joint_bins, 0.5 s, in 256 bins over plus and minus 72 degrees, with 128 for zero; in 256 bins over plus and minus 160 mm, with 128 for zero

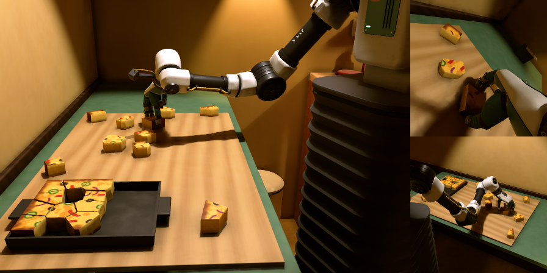R joints 19 28 79 -10 -92 78, 444 -536 47, 0 0 -100, 6 -100 0, 64, tips 15 7 125, 24 86 126, 6 86 126, -10 40 66, -21 40 59. Torso joints 423. Base. Camera 777 632 439, -38 -85 -36, -91 40 1

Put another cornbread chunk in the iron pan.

128 128 128 128 128 128 134 128 132 128 128 121 128 128 119 128 128 128 128 128 128 128 128 128 128 128
